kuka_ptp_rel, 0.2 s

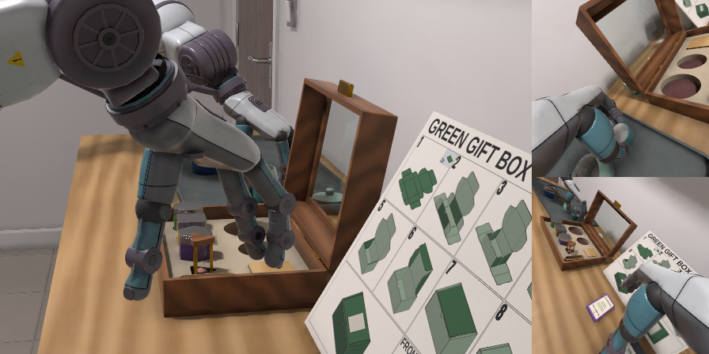R joints 95 88 -48 99 105 -70 -22, 647 -565 165, 0 0 -100, 85 53 0, 119, tips 21 -14 152, 30 130 154, 6 130 155. L joints 140 42 -114 101 78 -43 37, 820 98 51, 1 -1 -100, -87 50 -2, 39, tips 21 -28 153, 30 -88 155, 6 -88 154. Torso joints 352. Base. Camera 582 -1235 423, 17 95 -26, 98 -17 1

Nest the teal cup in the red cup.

L: GRIP(24.1)
L: SET_thumb({thumb_x -0.5, thumb_y 0.9, thumb_z 0.0})
